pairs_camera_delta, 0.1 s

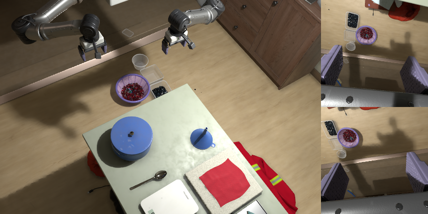R -310 -251 1497, -9 50 86, -84 42 -34, 94. L 65 -294 1570, -9 50 86, -84 42 -34, 94. Base. Camera 2227, 9 -51 -86

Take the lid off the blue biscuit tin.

R: position x=-3 y=+1 z=-2 rotation rx=-0.1 ry=-0.1 rz=+0.1 | L: position x=-3 y=+1 z=-1 rotation rx=-0.1 ry=-0.1 rz=+0.1 | base forward=+0 left=-29 turn_left=+0.0
